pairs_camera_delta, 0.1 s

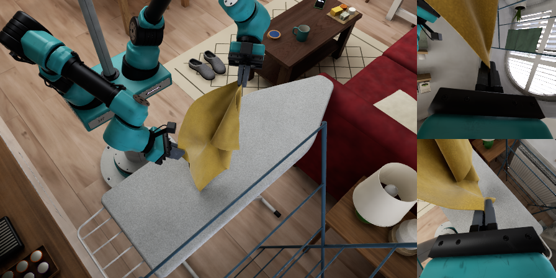R -93 42 1011, 76 32 56, 16 75 -65, 2. L 94 -160 917, -17 97 -15, 98 15 -15, 2. Camera 2008, 0 -55 -83

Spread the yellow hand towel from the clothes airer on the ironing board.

R: position x=+15 y=+25 z=-27 rotation rx=-10.2 ry=-5.7 rz=+0.8 grip=-2 | L: position x=+37 y=+23 z=+23 rotation rx=+0.8 ry=-13.6 rz=-0.6 grip=-1
